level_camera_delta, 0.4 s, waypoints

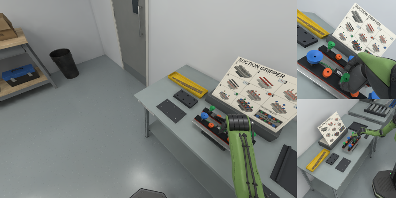R 405 602 323, 0 100 0, 74 0 68, 19, tips 15 28 124, 24 61 125, 6 63 126, -10 43 56. Base. Camera 1598, 0 74 67, 100 0 0

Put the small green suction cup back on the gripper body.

R500513500499498500485t504535485i497483493m500480490r500500500 B500500500
